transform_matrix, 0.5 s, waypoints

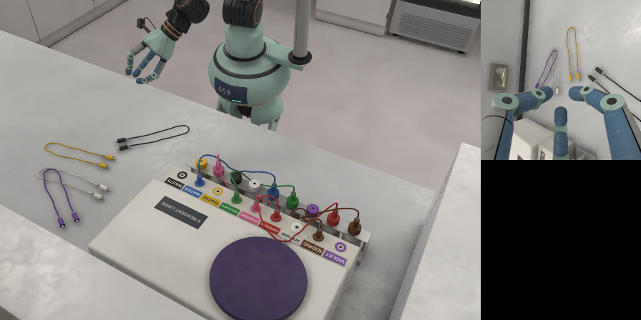R 517 -50 265, 59 -43 -69, -56 40 -73, 24, tips 0 -20 147, 17 10 147, -18 10 147. Base. Camera 1344 766 1027, -62 -35 -70, -50 87 1
matrix: -0.582 -0.560 0.590 0.517 -0.814 0.397 -0.425 -0.050 0.004 -0.727 -0.686 0.265; gripper: 0.024; thumb: 0.000 -0.020 0.147; index: 0.017 0.010 0.147; middle: -0.018 0.010 0.147
base: 0.000 0.000 0.000

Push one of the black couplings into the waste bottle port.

matrix: -0.582 -0.560 0.590 0.517 -0.813 0.396 -0.426 -0.050 0.005 -0.728 -0.686 0.265; middle: -0.018 0.011 0.147
base: 0.002 -0.030 0.000
